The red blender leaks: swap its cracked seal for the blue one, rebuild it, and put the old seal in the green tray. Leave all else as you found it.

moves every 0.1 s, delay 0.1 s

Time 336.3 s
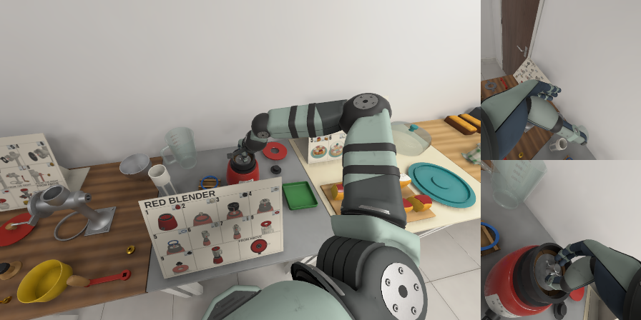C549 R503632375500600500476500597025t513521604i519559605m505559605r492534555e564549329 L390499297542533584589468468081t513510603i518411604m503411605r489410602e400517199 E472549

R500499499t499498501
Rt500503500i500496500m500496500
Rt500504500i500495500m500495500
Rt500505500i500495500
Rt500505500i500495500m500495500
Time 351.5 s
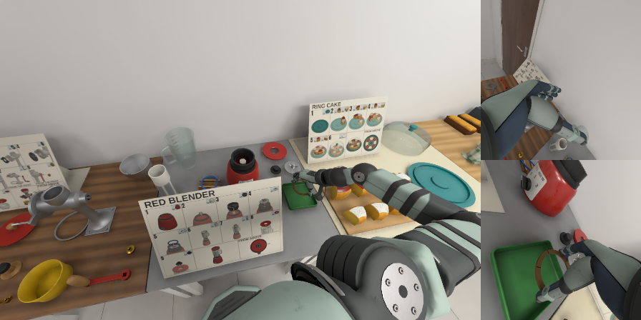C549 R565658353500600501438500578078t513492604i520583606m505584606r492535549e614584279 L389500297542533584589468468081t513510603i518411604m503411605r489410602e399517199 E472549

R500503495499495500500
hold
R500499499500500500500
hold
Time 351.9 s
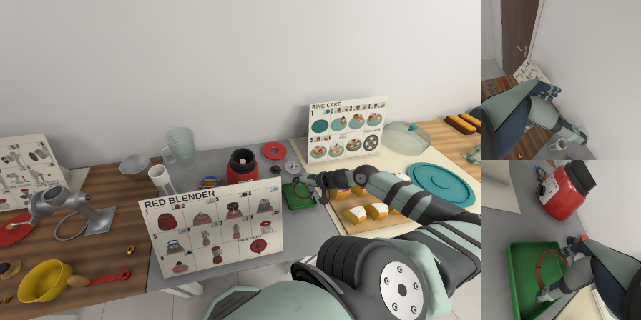C549 R565659351500600500433500574078t513492604i520583606m505584606r492535549e614584279 L389500297542533584589468468081t513510603i518411604m503411605r489410602e399517199 E472549

hold
R496506498
R493513498
R494517499
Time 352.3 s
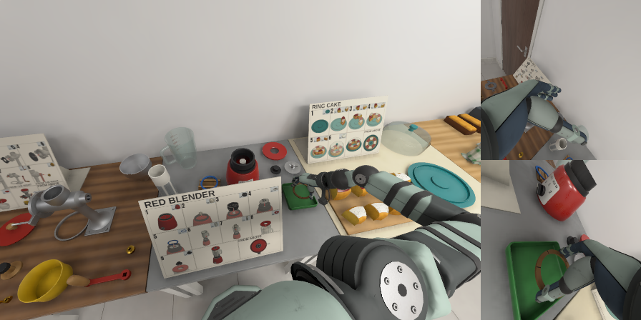C549 R565660351500600500433500574078t513492604i520583606m505584606r492535549e614584280 L389500297542533584589468468081t513510603i518411604m503411605r489410602e399517199 E472549

R497517499
R499515499
R500511499
R500505499
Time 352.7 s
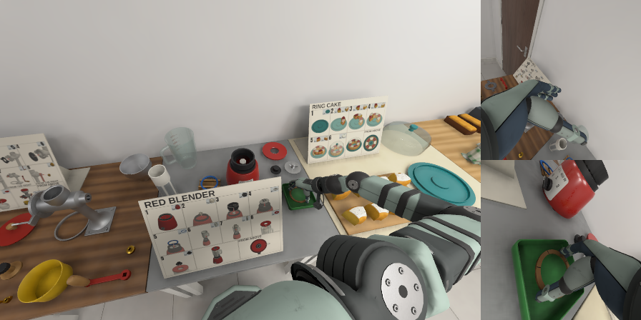C549 R563668351500600500433500574078t513492604i520583606m505584606r492535549e613584284 L389500297542533584589468468081t513510603i518411604m503411605r489410602e399517199 E472549

R500501499
Rt499507502i501498500m500496500
hold
R500500499t498496498i500503499m500504499
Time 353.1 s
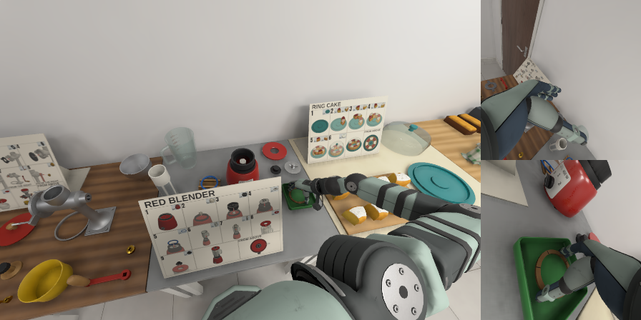C549 R563669351500600500433500574078t512492604i520582606m505583606r492535549e613584284 L389500297542533585589468468081t513510603i518411604m503411605r489410602e399517199 E472549

Rt499493497i499503499m500504500
Rt499493497
Rt499494498i499503499m500504500
Rt500499500
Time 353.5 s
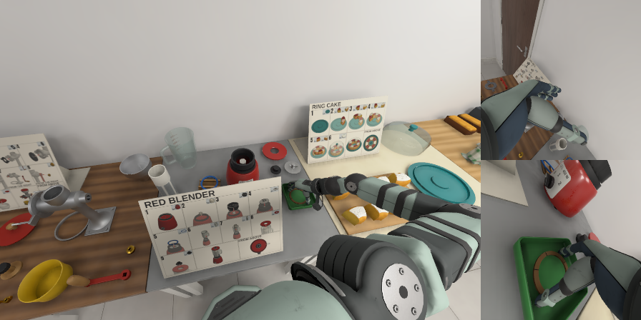C549 R563669351500600500433500574081t511485601i519582606m505587605r492535549e612584284 L389500297542533584589468468081t513510603i518411604m503411605r489410602e399517199 E472549

Rm501504499
Rt501500500i501503499m501504499
Rt500499499
Ri502503499m500501500
hold
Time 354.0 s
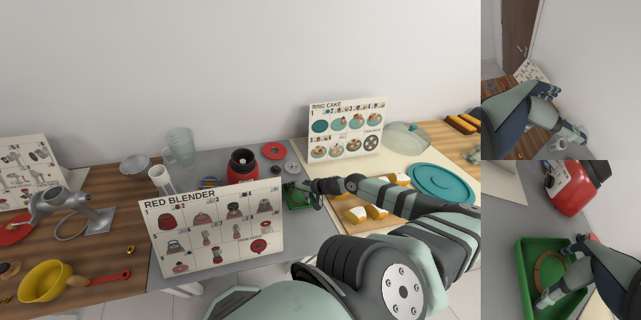C549 R563669351500600500433500574081t511483601i520582606m506592604r492535549e612584284 L389500297542533584589468468081t513510603i518411604m503411605r489410602e399517199 E472549

Rt500499500
Rm499500500
Ri500503499
R500498499t499500500i499503499
R500489499t500501500
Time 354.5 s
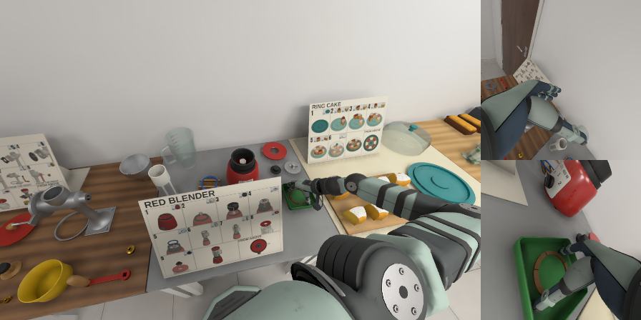C549 R563669351500600500433500574081t511483600i520582606m505592605r492535549e612584284 L389500297542533584589468468081t513510603i518411604m503411605r489410602e399517199 E472549

R500479499i499503499
R500475501500504499500t500502501i499503499m499501500
R500476506500509499500i499502499
R500481513500514500500m499502500
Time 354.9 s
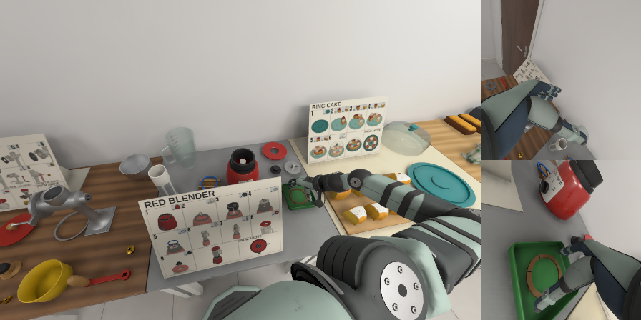C549 R563661352501600500436500577081t511484601i519582606m505592605r492535549e613584281 L389500297542533584589468468081t513510603i518411604m503411605r489410602e399517199 E472549

R501485520501516501500i499502500
R501488524501517500500i500502500
R502489525500518500500t500501500m499502500
R502490525500518500500i500502499
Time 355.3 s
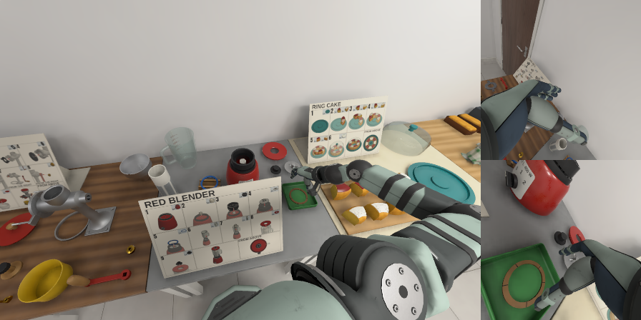C549 R564655361501600500456500590081t511485601i518583606m504594605r492535549e612581287 L389500297542533584589468468081t513510603i518411604m503411605r489410602e399517199 E472549

R502491525500518500500i500502500
R501492526500517500500t500499500i500502500
R501493526500517500500
R501494526500518500500t500499500i500502499
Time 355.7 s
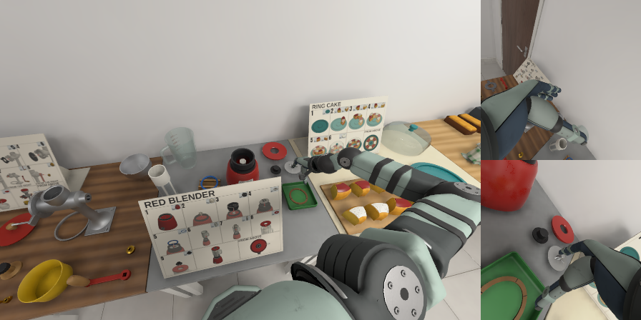C549 R564652372500600500480500598081t511485601i518583606m503596605r492535549e607575299 L390500297542533585589468468081t513510603i518411604m503411605r489410602e399517199 E472549

R502495525500518500500t500501500i500502500
R502495525501517500500i500502500
R501496524501517500500
R501498523500517500500t500499500i500502499
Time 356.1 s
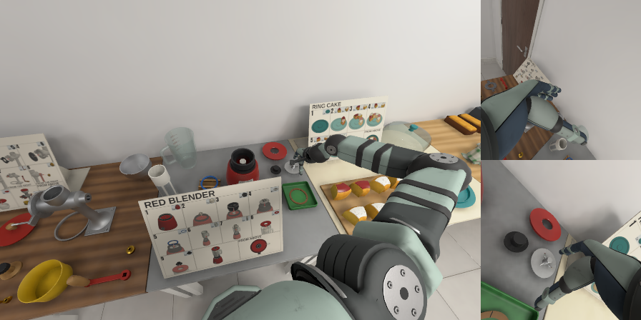C549 R565651382500600499503500600081t510485601i518584606m503596605r492535549e601569308 L390500297542533584589468469081t513510603i518411604m503411605r489410602e399517199 E472549

R501501520500517500500t500499500i500502500
R500503514500514500500i500502500
R499504508501510500500t500501500
R500503502501505500500t500501500i500502499
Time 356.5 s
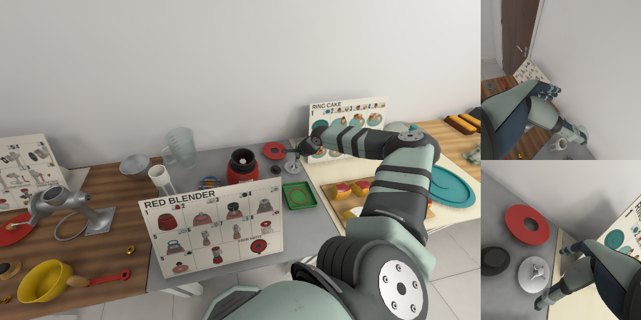C549 R566651391500600499528501596081t511485601i518584606m503596605r492535549e589564319 L390500297542533584589468469081t513510603i518411604m503411605r489410602e399517199 E472549

Ri500502500
Rt500499500i500502500
hold
R500499499t500499500i500502499
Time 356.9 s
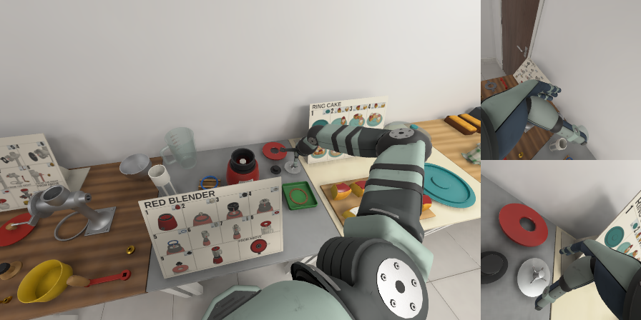C549 R566652392500600500531500595081t511486601i518585606m503596605r492535549e588564320 L390500297542533584589468468081t513510603i518411604m503411605r489410602e399517199 E472549

Rt500501500i500502500
Ri500502500
hold
Rt502506503i502500500m502492501r500499507
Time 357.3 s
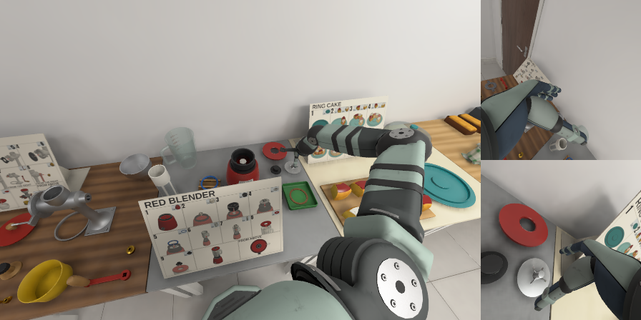C549 R566652392500600500531500595081t511485601i518585606m503596605r492535549e588564320 L390500297542533584589468468081t513510603i518411604m503411605r489410602e399517199 E472549

R500502499t502508503i502497499m502489500
R500505499t502511502i502495499m502487500
R500506498t501511501i501492499m501489500
R500506498500501500500t500510501i500491500m500489501
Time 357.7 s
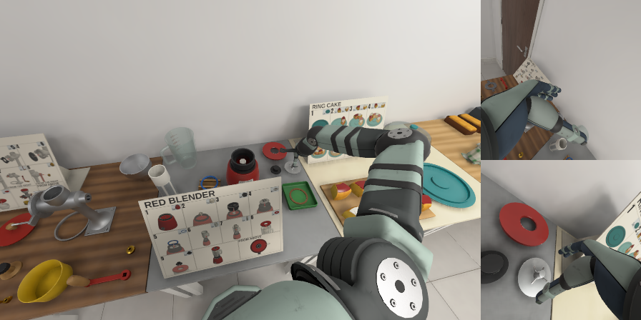C549 R566654392500600500531500595074t513494604i520579605m505583605r492534556e588565320 L390500297542533584589468468081t513510603i518411604m503411605r489410602e399517199 E472549

R501506498i500490500m500489500
R501506499500500500500i500489500m500489500
R500506499t500503498i500489500m500489500
R500507498t500506499i500495500m500489500
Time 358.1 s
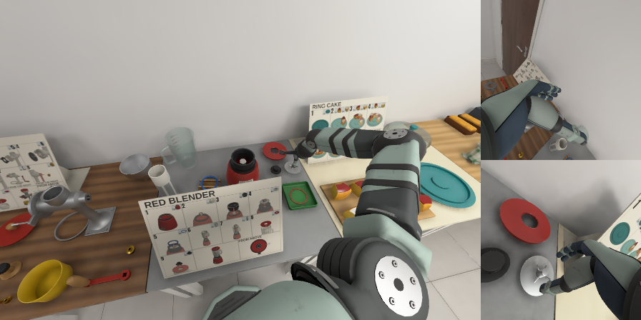C549 R566657392500600500532500595052t513503605i520567605m505569605r492534556e587566321 L390500297542533584589468468081t513510603i518411604m503411605r489410602e399517199 E472549

R500508498t500509500i500495500m500495500
R500510498t500510500i500497500m500496500
R500514498t500503500i500499500m500499500
R500516499t501509499i499494499m500493499r500500499
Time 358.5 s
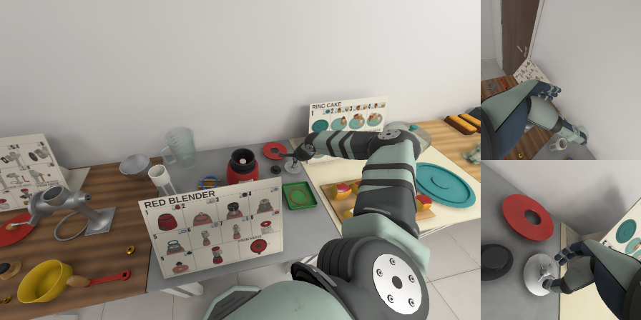C549 R566660391500600500532500595037t513512605i520561605m505562605r492534556e586567322 L390500297542533584589468468081t513510603i518411604m503411605r489410602e399517199 E472549

R500511499t500501500i500499500m500499500r500500499
Rt500504500r500499500
Rt500509499i500497500m500498499r500500499
Rt500503500i500501500m500501500r500500501
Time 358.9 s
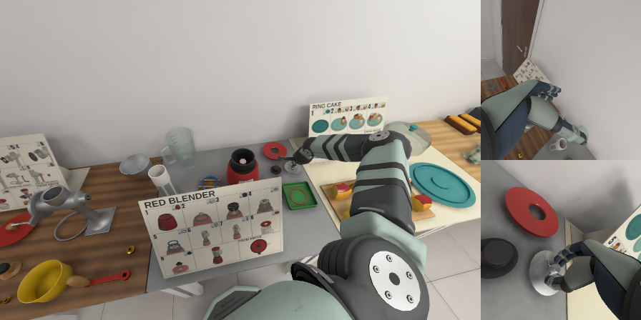C549 R566665391500600500532500595029t513517605i520559605m505559605r492533555e584569323 L390500297542533584589468468081t513510603i518411604m503411605r489410602e399517199 E472549

hold
Rr500500501
Rt500503500i500496500m500497500
Rt500505500m500495500
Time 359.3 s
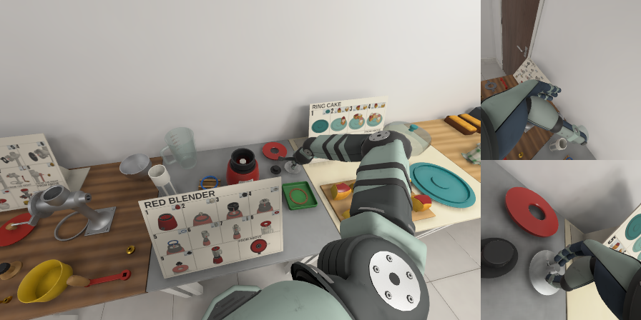C549 R566665391500600500532500595027t513520605i520559605m505560605r492534556e584569323 L390500297542533584589468468081t513510603i518411604m503411605r489410602e399517199 E472549

Rt500505500i500495500
Rt500504500i500495500m500495500
Rt500504500i500495500m500495500
Rt500504500i500495500m500495500
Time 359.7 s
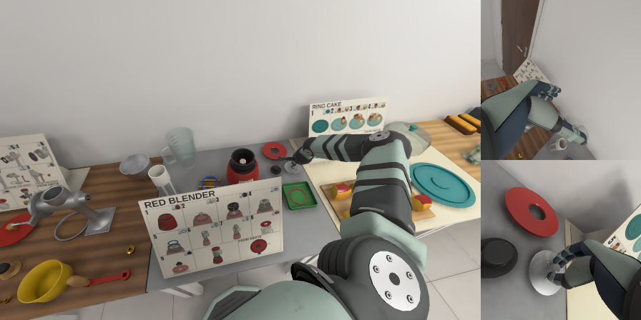C549 R566665391500600500532500595015t513525605i520553605m505553605r492534556e584569323 L390500297542533584589468468081t513510603i518411604m503411605r489410602e399517199 E472549

Rt500505500m500495500
Rt500506500i500500499m500499500
Rt500505498i499497499m500498499r500500499
Rt501509497i499495499m500496498r500500498
Rt501512496i499493498m500494497r500500497
hold
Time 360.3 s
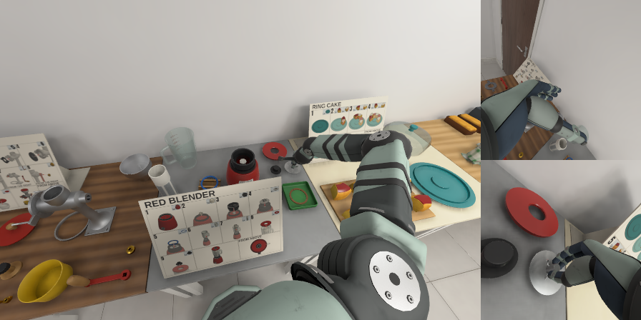C549 R566665392500600500532500595011t513527605i520551606m505551605r492534554e584568323 L390500297542533584589468468081t513510603i518411604m503411605r489410602e399517199 E472549

Rt501512496i499493498m499494497r500500498
Rr500500498
Rr500500498
hold
Rr500500498
R500496499
R500489499
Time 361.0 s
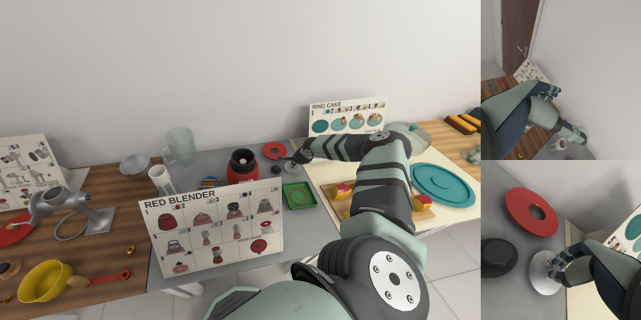C549 R566665391500600499532500595009t513528604i520550606m505550605r492534550e584568323 L390500297542533584589468468081t513510603i518411604m503411605r489410602e399517199 E472549

R500482500r500501498
R500479499
R500482498
R500490498
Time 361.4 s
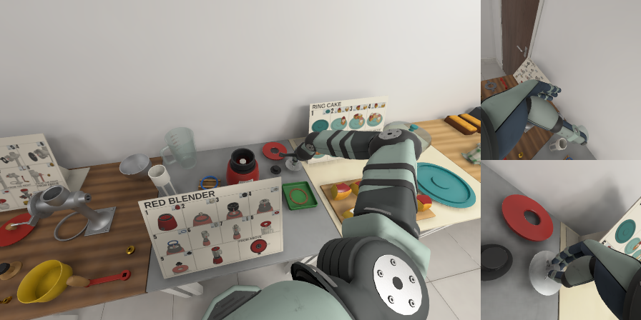C549 R566658391500600500532500595009t513528604i520550606m504550605r492535548e587565321 L390500297542533584589468468081t513510603i518411604m503411605r489410602e399517199 E472549

Rm500495498r500501499
hold
hold
hold
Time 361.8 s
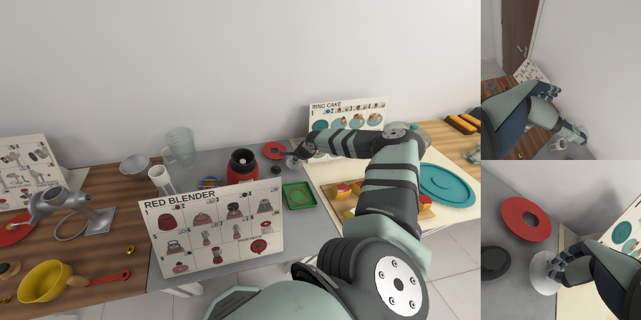C549 R566657391500600500532500595009t513528604i520550606m505550605r492536547e587565321 L390500297542533584589468468081t513510603i518411604m503411605r489410602e399517199 E472549

hold
R497485498500499500500
R492471497500497500500
R482460495500494500500
R474457491500492500500
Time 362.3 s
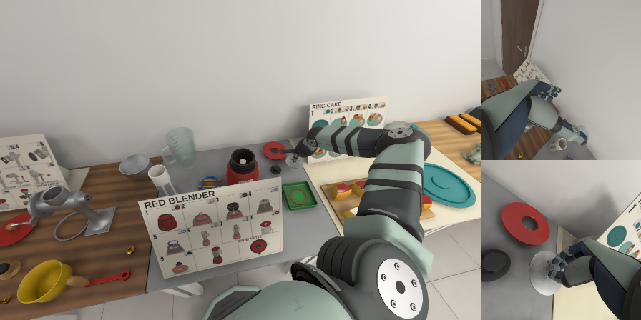C549 R564650391500600500529500596009t513528604i520550606m504550605r492536547e589562318 L390500297542534584589468468081t513510603i518411604m503411605r489410602e399517198 E472549

R465458490500491501500
R460462489500491501500i498492497r500501500e495487501
R457466488500490500500
R455470487500490500500
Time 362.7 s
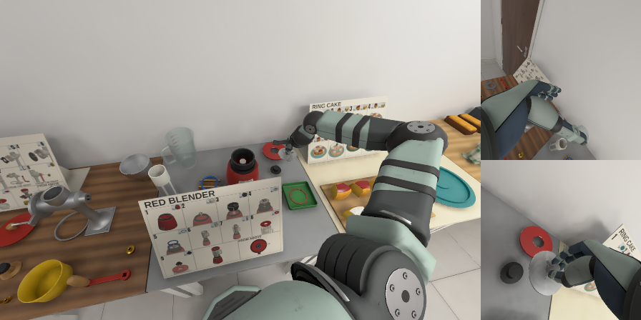C549 R549633387499600500516500599009t513528604i520550606m504549605r492536547e588556318 L390499297542533585589468468081t513510603i518411604m503411605r489410602e399517199 E472549

R453473486500490501500
R452475486500489501500
R451477486500489500500
R450480486500489501500
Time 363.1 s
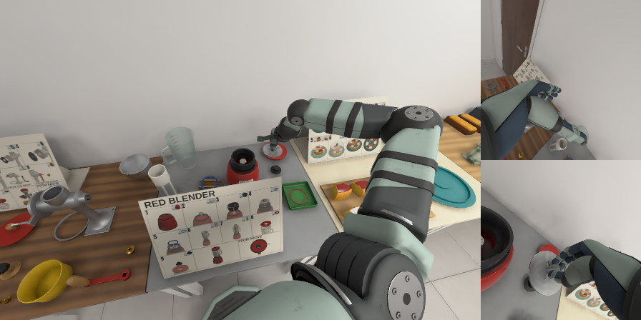C549 R529622382499600500500500600009t513528604i520550605m504549605r492537547e579548322 L390499297542533584589468468081t513510603i518411604m503411605r489410602e399517199 E472549

R449485485500488501500
R451489485500488501500e473492509
R461498488500489501500
R473505492500491501500
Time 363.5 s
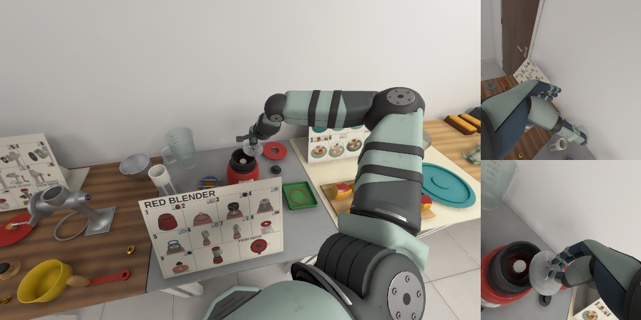C549 R508616376498600500483500599009t513528604i520550605m504549605r492537547e569544325 L390499297542533585589468468081t513510603i518411604m503411605r489410602e400517199 E472549

R487505496
R497501498500498500500
hold
R502499499
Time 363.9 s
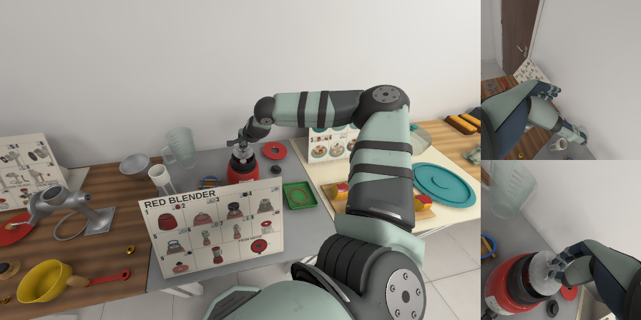C549 R502618375498600499476500597009t513528604i520550605m504549605r492537547e567544326 L390499297542533584589468468081t513510603i518411604m503411605r489410602e400517199 E472549

Rm501496499
hold
hold
hold
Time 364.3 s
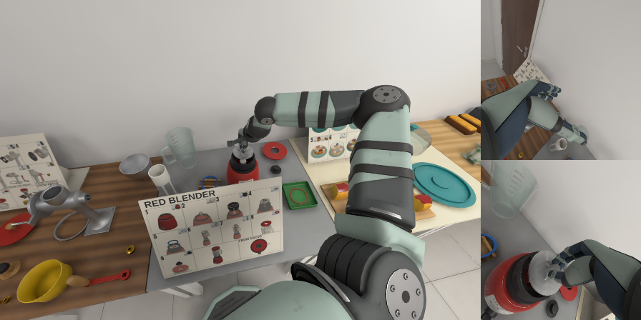C549 R503618375498600499476500597009t513528604i520550605m505550605r492537547e567544326 L390499297542533585589468468081t513510603i518411604m503411605r489410602e400517199 E472549

hold
R501499499
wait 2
R501507500501500499500
R501515500502500498500
R501518500
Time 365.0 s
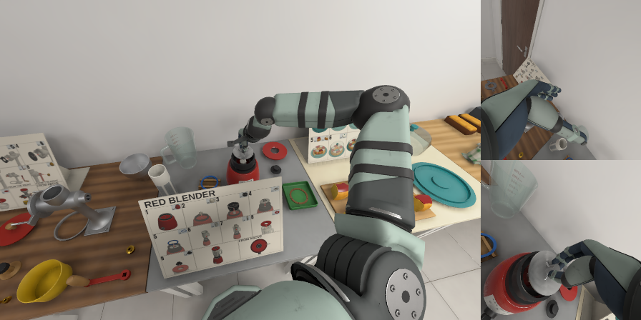C549 R503621375499600500476500597009t513528604i520550605m506550605r492537547e566545327 L390499297542533585589468468081t513510603i518411604m503411605r489410602e400517199 E472549

R500517499
R501516499501500500500
R501514499
R502512500
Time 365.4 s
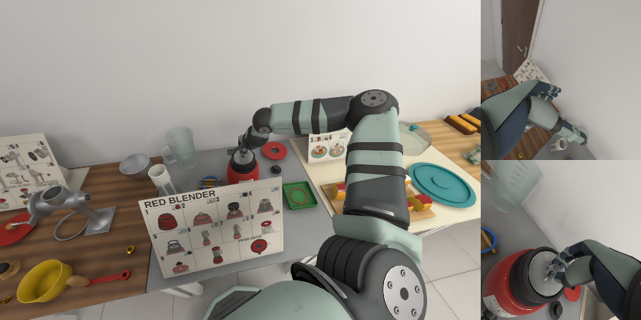C549 R503628375499600502476498597010t513527605i520549605m506549605r492537547e565548329 L390499297542533585589468468081t513510603i518411604m503411605r489410602e400517199 E472549

R503511500
R503510500t501514496i499495498
hold
Ri499494498m499495497
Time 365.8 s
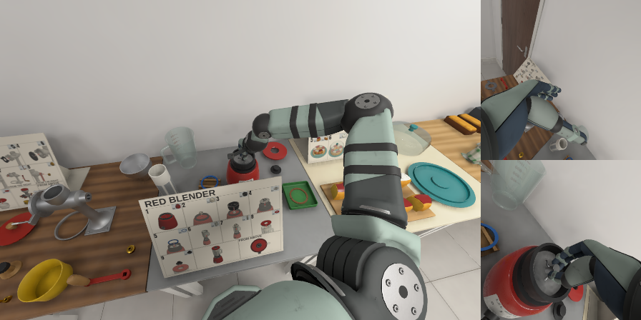C549 R503631376499600502476498597010t512527605i520550605m506549605r492537547e564549329 L390499297542533585589468468081t513510603i518411604m503411605r489410602e400517199 E472549

hold
Rt501510497i499495498m500496498
Rt500503499i500498499m500499500
Rt500499500i500501500m501501501
hold
Rt500499500i500501500m500501500
Rt500499500i500501500m500502500
Rt500497500i500503500m500504500
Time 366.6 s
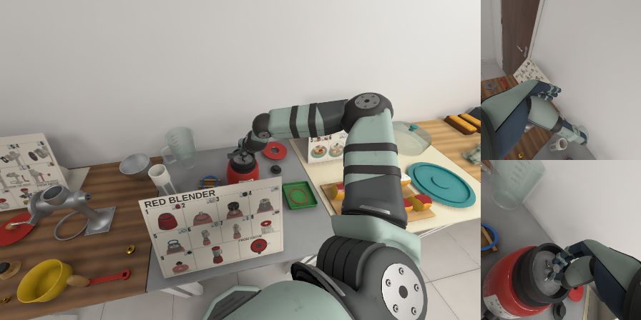C549 R503631376499600502476498597013t512525604i520551605m506551606r492537547e564549329 L390499297542533585589468468081t513510603i518411604m503411605r489410602e400517199 E472549

Rt500493500i500507500m500508500r500499502
Rt501491500i500507500m500508500r500498505
R501501499t501491500r500498506
Ri500503500r500499505
